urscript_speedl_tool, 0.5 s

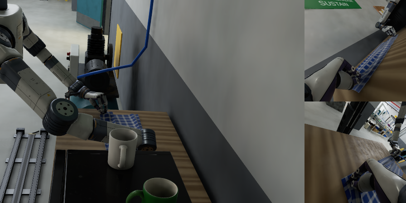R -28 840 1257, 2 100 0, -78 2 63, 0, tips 14 36 126, 24 47 124, 7 52 126, -10 43 56, -22 42 51. L -160 831 1833, 59 71 -38, -60 70 39, 0, tips 16 -40 125, 25 -50 126, 4 -46 125, -10 -43 56, -22 -42 51. Base. Camera 860, 5 38 93, 99 -12 0

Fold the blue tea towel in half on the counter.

speedl(in_tool([0.011, 0.008, 0.003, 0.00, 0.00, 0.00]), a=5) # right
rq_move(255) # right
set_thumb([0.000, 0.000, 0.000]) # right
set_index([0.000, 0.000, 0.000]) # right
set_middle([0.000, 0.000, 0.000]) # right
set_ring([0.000, 0.000, 0.000]) # right
set_little([0.000, 0.000, 0.000]) # right
speedl(in_tool([-0.002, 0.002, 0.004, 0.00, 0.00, 0.00]), a=5) # left
rq_move(255) # left
set_thumb([0.000, 0.000, 0.000]) # left
set_index([0.000, 0.000, 0.000]) # left
set_middle([0.000, 0.000, 0.000]) # left
set_ring([0.000, 0.000, 0.000]) # left
set_little([0.000, 0.000, 0.000]) # left
set_base([0.000, 0.000, 0.000])
